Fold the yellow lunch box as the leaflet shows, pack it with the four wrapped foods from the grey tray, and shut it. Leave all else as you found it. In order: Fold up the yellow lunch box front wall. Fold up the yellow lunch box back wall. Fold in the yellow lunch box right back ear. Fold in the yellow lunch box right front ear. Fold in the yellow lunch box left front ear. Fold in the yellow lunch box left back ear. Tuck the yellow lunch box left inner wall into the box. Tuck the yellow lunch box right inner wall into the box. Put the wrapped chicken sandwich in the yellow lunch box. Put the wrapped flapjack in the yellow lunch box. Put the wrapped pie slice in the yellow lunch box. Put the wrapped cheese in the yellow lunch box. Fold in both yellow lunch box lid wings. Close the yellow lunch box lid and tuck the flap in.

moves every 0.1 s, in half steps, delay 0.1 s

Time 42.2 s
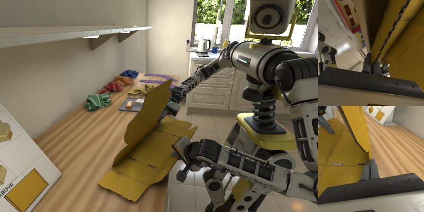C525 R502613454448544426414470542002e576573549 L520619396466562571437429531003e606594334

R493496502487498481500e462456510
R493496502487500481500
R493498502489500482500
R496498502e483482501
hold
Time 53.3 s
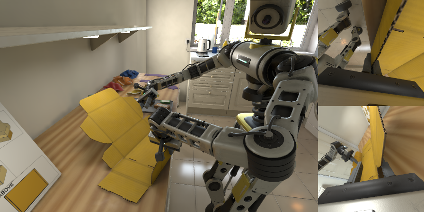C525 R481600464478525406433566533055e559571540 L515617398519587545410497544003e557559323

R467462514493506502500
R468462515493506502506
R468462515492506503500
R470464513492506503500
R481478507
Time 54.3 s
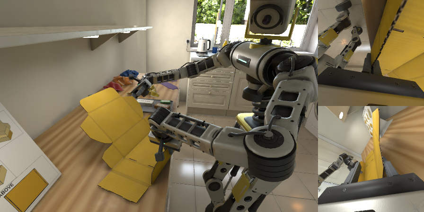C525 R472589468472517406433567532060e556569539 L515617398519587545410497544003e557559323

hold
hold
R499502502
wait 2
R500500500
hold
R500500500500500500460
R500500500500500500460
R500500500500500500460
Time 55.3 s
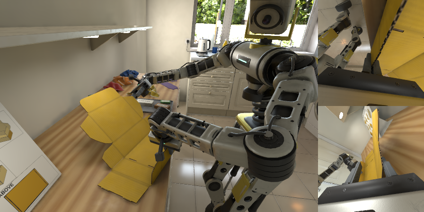C525 R472590468472517406433567532016e556569539 L515617398519587545410497544003e557559323

R500500500500500500475
hold
hold
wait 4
R503500500502500501500 L501500498502500501500
R512492495506498511500 L505502497506498511500
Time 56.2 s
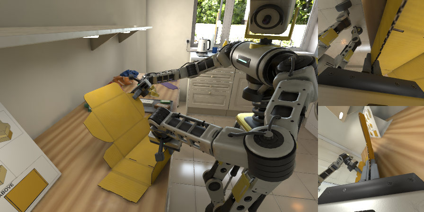C525 R472590468472518406433567533002e556569539 L515617398519587545410497544003e557559323

R525484490511498520500 L510502495510498522500
R534478485515498526500 L511502494513498525500
R537476482515498526500 L510504495513498525500
R537478482515498526500 L507502495513500525500
R539478483515498526500 L507502495513500525500
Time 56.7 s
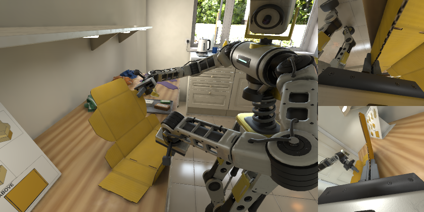C525 R480584464467521408421548538002e563567546 L518617397500584554413473542003e568558315

R537480482515498526500e520476526 L505504497513498525500
R537482482515498526500 L505504497512498526500
R540486482515498526500 L505504497512498526500
R543492481515498526500 L504504495513500525500
R545496481516500524500 L503504497513500525500
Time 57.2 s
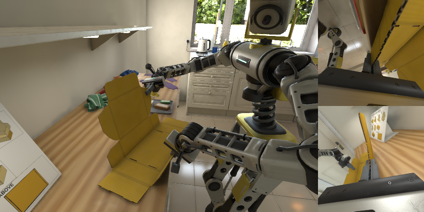C525 R490580459462523410412521543002e569562552 L519618396481575563423448538003e579556310

R544496480515500526500 L503504497513498525500
R544500480515498526500 L504506498513498525500
R543502481516498524500 L506504500515498526500
R540504482516498524500 L506504500515498526500
R541506480514498523500 L504504498513498525500
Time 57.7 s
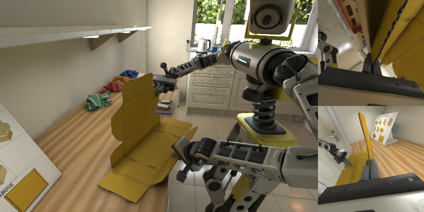C525 R502579454455523414411493544002e573557556 L521619395464560572439427530003e586555308

R532506478510496516500e479448506 L501502498510498519500
R523506483506496511500e470436501 L501502498508498512500
R514506493506500508500e472440499 L500502500506500511500
R515506495505500507500 L503502503506500511500
R514506493506500508500 L502500504505500510500
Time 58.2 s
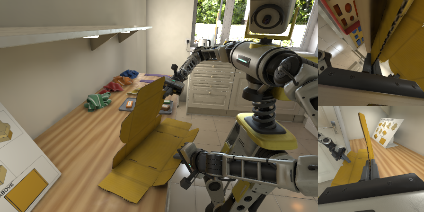C525 R508580450453523415412477542002e568543556 L521620394456549575450417525003e592560309

R519510490506500511500 L500502503508500512500e523526507
R529514488510500516500 L500504503511500518500
R536516483513500522500 L503504503513500525500
R537520482514500523500 L503506500515500526500
R537524482514498523500 L504506498512498523500
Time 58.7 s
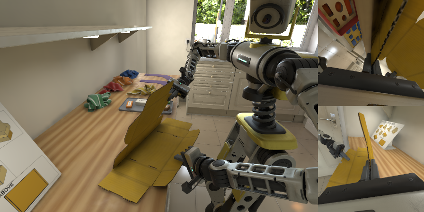C525 R515582447448521417418459540002e563540554 L522621394449535579464408518003e604572314

R536526483515498526500e484520488 L503504500509498514500
R536530486515500526500e488532489
R536534486513500525500e494542489
R536538486514500523500e496548489
R532540488514500523500
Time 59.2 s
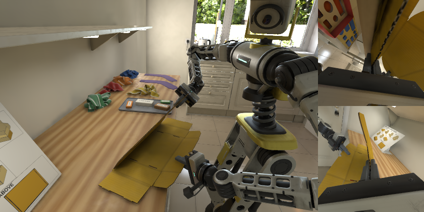C525 R526589442443518420432435533002e559548551 L522622394446527580472405514003e609576318

R529544488514500523500 L498500499
R526544488513500525500e496546480
R522544490513500525500e506552484
R523548491514500523500
R521546491514498517500e506542487
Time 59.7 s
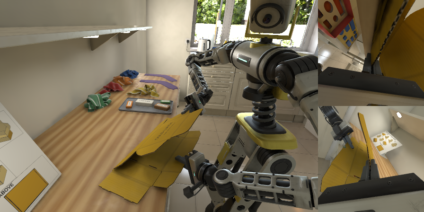C525 R533598438439511422453415525002e558562545 L522622394446527580472405513003e609576318

R514532496509498505500
L498500499500500500500
hold
hold
hold
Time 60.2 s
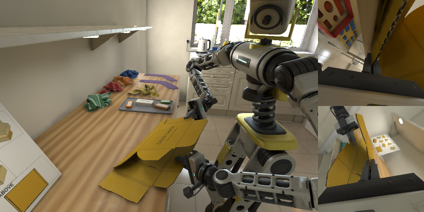C525 R535602437438510422461410520003e559565544 L522622394446527580472405514003e608576317

hold
hold
hold
hold
hold
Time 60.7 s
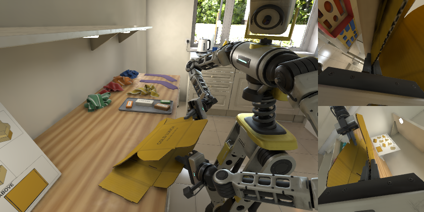C525 R535602437438510422460411520003e559565544 L522622394446527580472405514003e608576317

hold
hold
hold
hold
hold
